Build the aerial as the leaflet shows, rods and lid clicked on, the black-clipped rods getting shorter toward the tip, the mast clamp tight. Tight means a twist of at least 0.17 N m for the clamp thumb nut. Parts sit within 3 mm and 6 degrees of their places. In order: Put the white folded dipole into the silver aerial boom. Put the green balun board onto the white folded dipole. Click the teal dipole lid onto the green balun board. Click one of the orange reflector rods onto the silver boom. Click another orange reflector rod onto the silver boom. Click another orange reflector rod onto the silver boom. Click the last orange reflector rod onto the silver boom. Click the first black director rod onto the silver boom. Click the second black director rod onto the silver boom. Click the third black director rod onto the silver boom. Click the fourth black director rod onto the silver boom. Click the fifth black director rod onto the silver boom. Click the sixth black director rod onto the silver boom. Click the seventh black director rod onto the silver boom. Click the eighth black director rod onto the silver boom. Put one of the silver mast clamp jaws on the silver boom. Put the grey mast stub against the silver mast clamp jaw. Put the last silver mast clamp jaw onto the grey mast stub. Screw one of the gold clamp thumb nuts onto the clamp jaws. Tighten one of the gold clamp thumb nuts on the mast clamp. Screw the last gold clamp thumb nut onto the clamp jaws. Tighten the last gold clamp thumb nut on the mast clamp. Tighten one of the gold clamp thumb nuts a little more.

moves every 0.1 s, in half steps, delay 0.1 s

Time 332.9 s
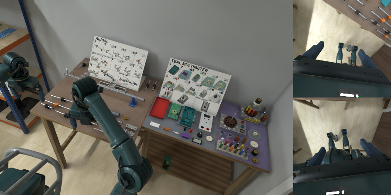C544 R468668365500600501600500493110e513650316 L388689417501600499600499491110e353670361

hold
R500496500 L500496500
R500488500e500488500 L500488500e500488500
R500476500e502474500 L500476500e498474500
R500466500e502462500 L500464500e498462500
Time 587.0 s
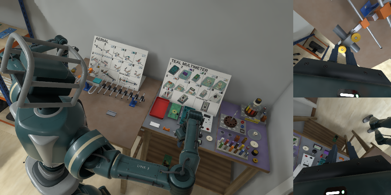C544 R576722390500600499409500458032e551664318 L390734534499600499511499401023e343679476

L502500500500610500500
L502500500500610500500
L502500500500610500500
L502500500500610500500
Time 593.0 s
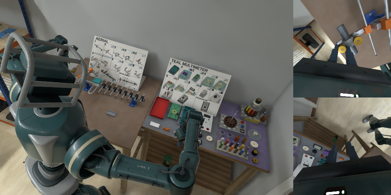C544 R576722390500600499409500458032e551663318 L390734534499600499534499406023e343679476

L502500502500610500500
L502500500500612500500
L502500500500612500500
L502500500500612500500
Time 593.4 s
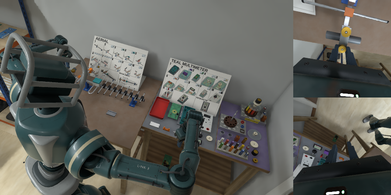C544 R576722390500600499409500458032e551664318 L390734535498600500453499412023e343679476

L502500500500610500500
L502500500500608500500
L502500500500610500500
L502500500500602500500
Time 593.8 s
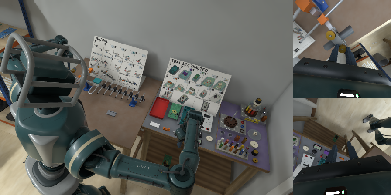C544 R576722390500600499409500458032e551664318 L391734535499600501403499475023e343679476

L502500500500564500500
L500500500500524500500
hold
hold
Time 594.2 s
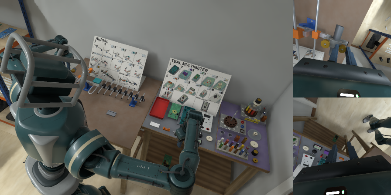C544 R576722390500600499409500458032e551664318 L392734535499600502403499524023e343679476

L500500500500500500514
L500500500500494500509
L500500498500456500500
L500500498500414500500
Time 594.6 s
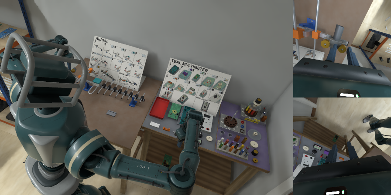C544 R577722390500600499409500458032e551664318 L392734535500600502402499522036e343679476

L500500500500396500500
L500500500500392500500
L500502500498392500500
L500502500500390500500
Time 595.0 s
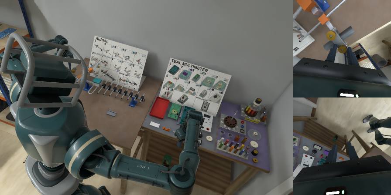C544 R577722390500600499409500458032e551664318 L391734535499600501412499453032e343679476

L500500500500390500500
L500498500500390500500
L500498500500392500500
L500500500500392500500
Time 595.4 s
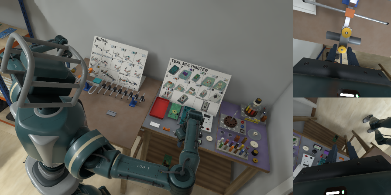C544 R577722390500600499409500458032e551664318 L391734534499600499475499403032e343679476

L498500500500390500500
L498500500500390500500
L500500500500390500500
L502500500500392500500
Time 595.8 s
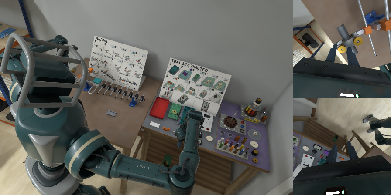C544 R577722390500600499409500458032e551664318 L391734534499600499554499416032e343679476

L500500500500392500500e498494502
L500500500500392500500
L500500500500392500500
L500502500500390500500
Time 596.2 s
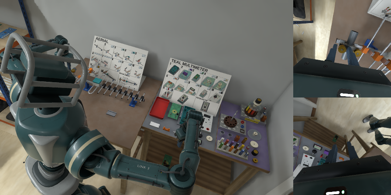C544 R577722390500600499409500458032e551664318 L391734533500600499598499481032e343678476

L500500500500390500500
L500500500500392498500
L502500500500390500500
L500500500500392500500
